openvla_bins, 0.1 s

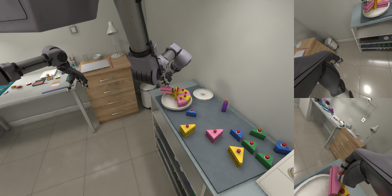R 124 -89 907, 9 78 63, -69 -41 60, 5, tips 15 37 124, 21 57 125, 5 56 125, -12 43 56, -28 41 51. L -409 -54 825, -9 94 34, -52 25 -82, 96, tips 15 12 123, 26 -105 124, 5 -106 125, -16 -106 122, -40 -102 103. Base. Camera 604, -11 -81 -58

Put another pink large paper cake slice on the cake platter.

130 133 130 127 125 127 0 128 128 128 128 128 128 128 128 128 128 128 128 128 128 128 128 128 128 128 128 128 255 128 128 128 128 128 128 128 128 128 128 128 128 128 128 128 128 128 128
